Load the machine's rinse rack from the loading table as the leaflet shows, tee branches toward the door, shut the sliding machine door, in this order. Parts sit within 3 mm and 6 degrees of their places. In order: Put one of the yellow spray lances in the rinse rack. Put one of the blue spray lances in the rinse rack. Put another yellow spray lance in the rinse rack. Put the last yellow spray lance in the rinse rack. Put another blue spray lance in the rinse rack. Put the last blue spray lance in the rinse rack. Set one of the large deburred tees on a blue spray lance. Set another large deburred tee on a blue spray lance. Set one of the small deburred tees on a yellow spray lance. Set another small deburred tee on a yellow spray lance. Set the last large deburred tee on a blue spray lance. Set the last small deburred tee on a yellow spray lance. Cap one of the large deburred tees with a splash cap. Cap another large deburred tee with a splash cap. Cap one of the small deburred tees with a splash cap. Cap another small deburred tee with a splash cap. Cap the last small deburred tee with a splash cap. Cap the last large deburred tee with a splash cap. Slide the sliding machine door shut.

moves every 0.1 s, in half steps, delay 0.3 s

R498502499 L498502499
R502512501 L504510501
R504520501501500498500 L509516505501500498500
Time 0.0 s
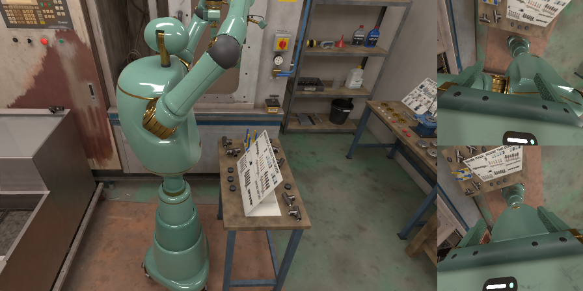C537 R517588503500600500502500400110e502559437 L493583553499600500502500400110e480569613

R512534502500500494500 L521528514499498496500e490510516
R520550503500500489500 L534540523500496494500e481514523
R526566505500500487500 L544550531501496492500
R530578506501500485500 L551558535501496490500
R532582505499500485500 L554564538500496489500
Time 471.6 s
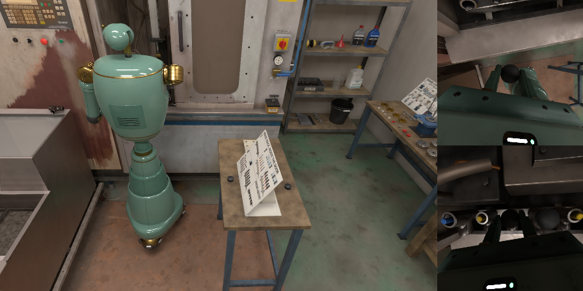C537 R354738743492593535598500522037e416687680 L338735686512594532593500464037e304728618

R502510501
R503510499
R503510499
R502510501
hold
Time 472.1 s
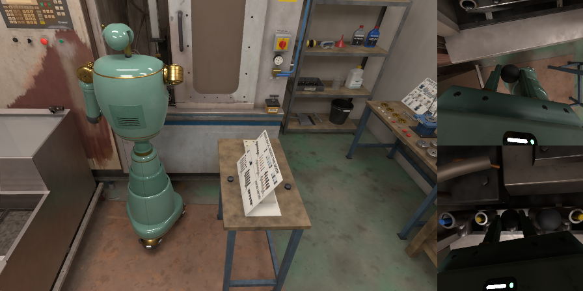C537 R354739743492593535598500522037e415687679 L338735686512594532593500464037e304728618

hold
R500502500
hold
hold
hold
R500504500500500500515
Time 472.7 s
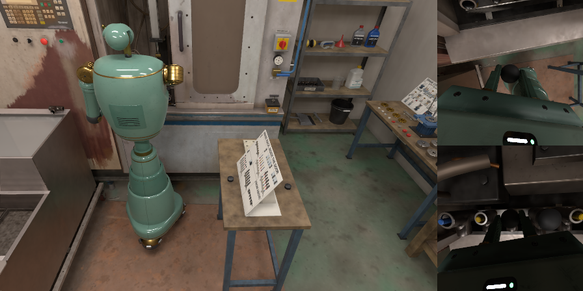C537 R354740743492593535598500522037e415688679 L338735687512594532593500464037e304728618

R500504500500500500509
hold
hold
hold
hold
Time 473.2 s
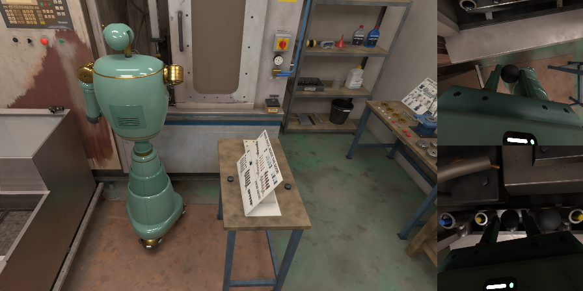C537 R354739743492593535598500522046e415687679 L338735686512594532593500464037e304728618

R503502499
R503494499
R503476497
R502460494
R506456483
R515462471
R524476456
R531488443498500499500
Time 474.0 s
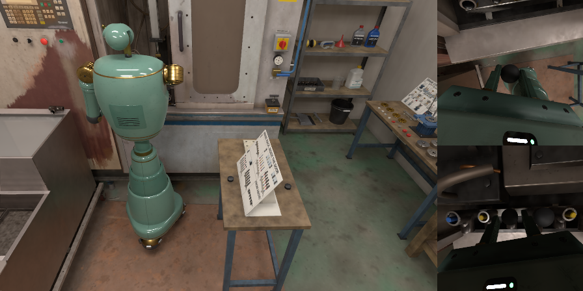C537 R355734743492593535598500522046e417687680 L338735687512594532593500464037e304728618

R533496437
R535498438
R537500439e546524489
R539504439499498497500
R542510441499494497500
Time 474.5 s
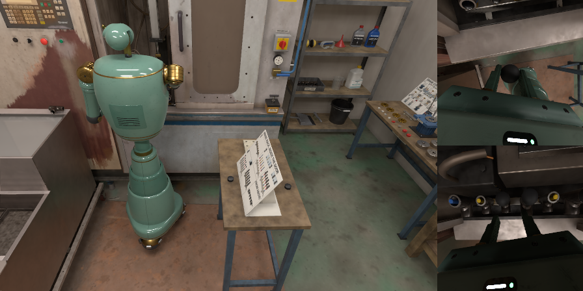C537 R361726731492593535598500522046e428693679 L338735686512594532593500464037e304728618

R548514443498490499500
R552518444496490499500
R549518447496490499500
R531514467 Le460490516
R511510487 Le420478533
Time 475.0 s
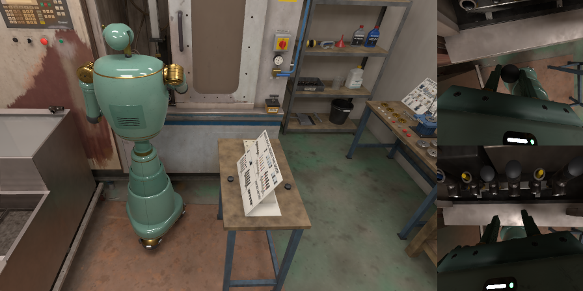C537 R372725715491593535597500526046e442700675 L338735686512594532593500464037e304728618

Le409466542
R498506499 Le412460545
Le417454547
L503504499e426450548
Le433446546
